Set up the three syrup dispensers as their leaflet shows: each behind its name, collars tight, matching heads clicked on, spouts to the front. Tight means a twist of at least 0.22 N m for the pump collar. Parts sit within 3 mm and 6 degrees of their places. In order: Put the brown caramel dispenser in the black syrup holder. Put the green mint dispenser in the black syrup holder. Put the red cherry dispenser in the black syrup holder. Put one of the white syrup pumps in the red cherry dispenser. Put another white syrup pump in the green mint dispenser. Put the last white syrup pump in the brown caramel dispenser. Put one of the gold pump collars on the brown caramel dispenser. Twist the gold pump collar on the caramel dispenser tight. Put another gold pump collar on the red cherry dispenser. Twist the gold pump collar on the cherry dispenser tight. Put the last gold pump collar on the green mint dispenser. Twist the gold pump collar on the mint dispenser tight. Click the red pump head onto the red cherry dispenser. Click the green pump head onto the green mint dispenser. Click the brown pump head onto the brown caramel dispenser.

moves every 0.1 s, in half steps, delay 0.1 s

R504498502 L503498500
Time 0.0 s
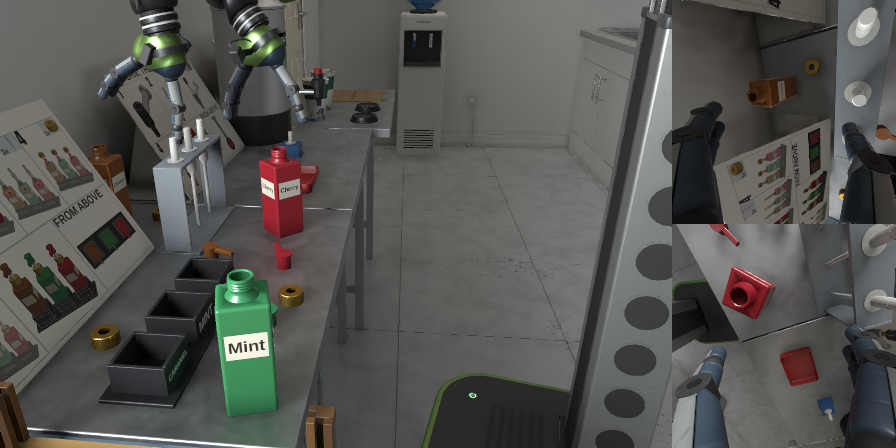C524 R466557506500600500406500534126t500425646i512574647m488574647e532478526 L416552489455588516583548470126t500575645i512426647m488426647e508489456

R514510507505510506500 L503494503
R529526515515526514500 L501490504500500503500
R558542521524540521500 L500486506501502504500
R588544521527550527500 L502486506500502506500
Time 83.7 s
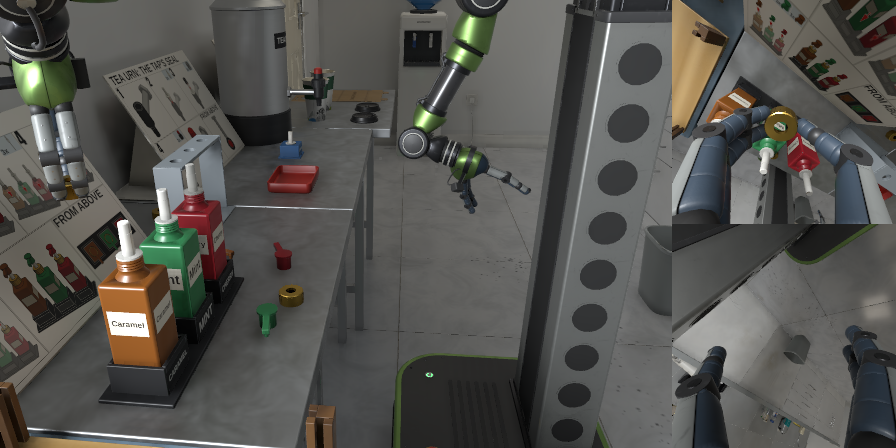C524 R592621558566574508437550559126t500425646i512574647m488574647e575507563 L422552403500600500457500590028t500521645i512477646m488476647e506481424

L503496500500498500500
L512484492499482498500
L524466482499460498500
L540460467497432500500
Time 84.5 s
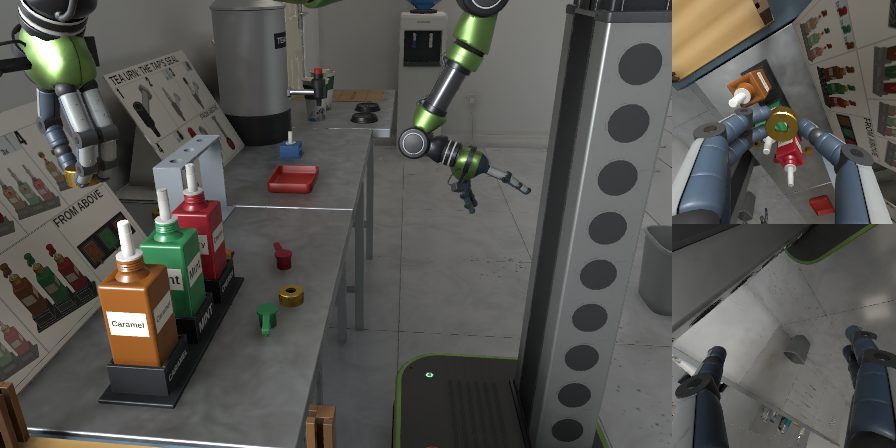C524 R593621558566574508437550559126t500425646i512574647m488574647e575507563 L431546394502600499417502556027t500522645i512478646m488477646e518491428

L559502448499394498500
L556514451499404498500
L549526459499420498500
L534524472499446498500
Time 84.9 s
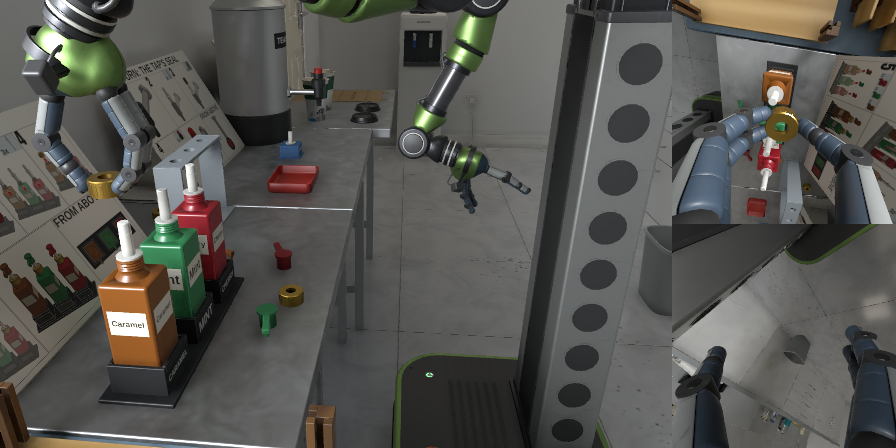C524 R592621558566574508437550559126t500425646i512574647m488574647e575507563 L440547386504600500400504500027t500522645i512478646m488477646e528497431

L519516486
hold
hold
hold
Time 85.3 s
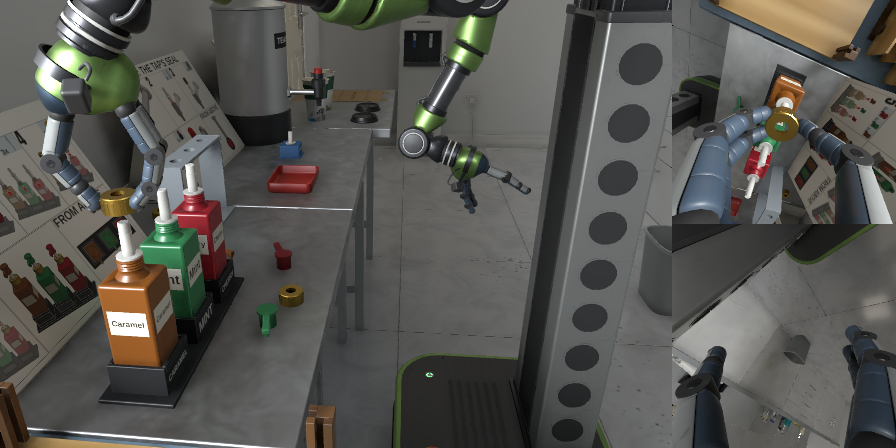C524 R592621558566574508437550559126t500425646i512574647m488574647e575507563 L443550383504600501402504483027t500522645i512478646m488477646e531499432

hold
hold
hold
L503496503
hold
hold
L503498503
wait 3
L501506502501498502500
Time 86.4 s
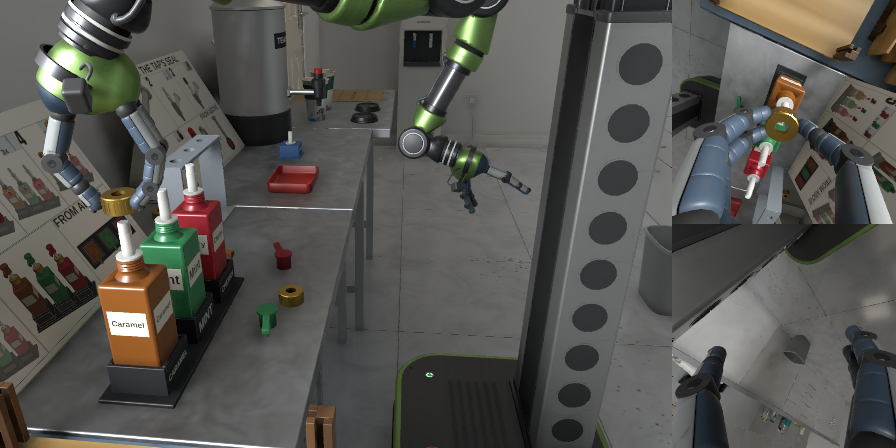C524 R592621558566574508437550559126t500425646i512574647m488574647e575507563 L444550383504600501402504483027t500522645i512478646m488477646e531499432

L501516502
L501524502
L501528502
L501530502
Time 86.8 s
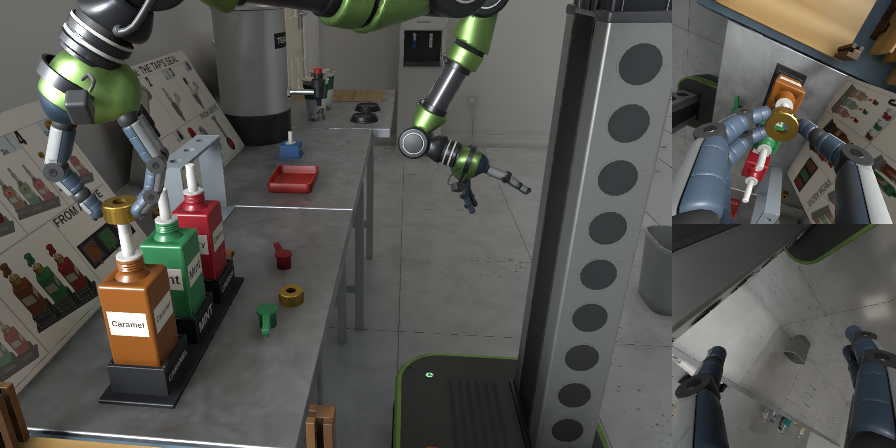C524 R592621558566574508437550559126t500425646i512574647m488574647e575507563 L443553383504600501402504482027t500522645i512478646m488477646e532499432

L501532502
L503532500
L503532500
L503530500
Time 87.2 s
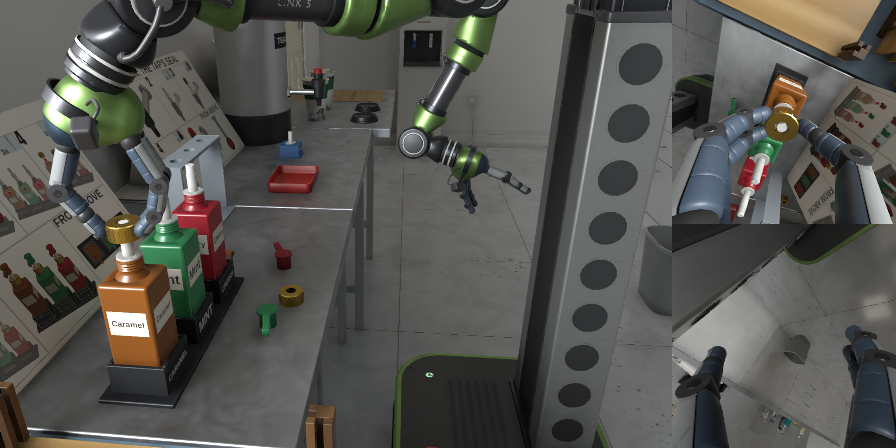C524 R592621558566574508437550559126t500425646i512574647m488574647e575507563 L443558383504600501402504482027t500522645i512478646m488477646e531499432

L503526500500502500500
L503520500500510500500
L503514500500522500500
L503510503500546500500
